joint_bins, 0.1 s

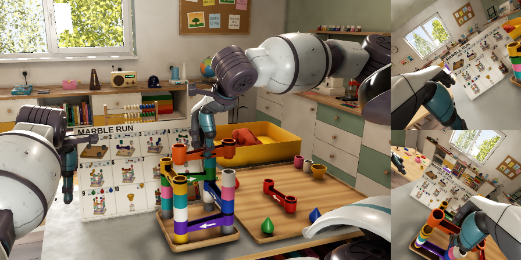R joints 155 18 -93 108 82 -93 99, 665 120 278, 0 1 -100, 99 -17 0, 19, tips 22 39 153, 34 78 154, 9 78 154. L joints 116 74 -62 101 81 -60 12, 807 445 205, 20 -6 -98, -94 26 -21, 119, tips 22 14 152, 30 -130 154, 6 -130 154. Torso joints 272. Camera -97 578 604, 83 -47 -29, -49 -87 1

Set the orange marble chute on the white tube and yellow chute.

126 128 127 132 126 128 132 8 128 128 128 128 128 128 128 128 128 128 128 128 128 128 128 128 255 128 128 128 128 128 128 128 128 128 128
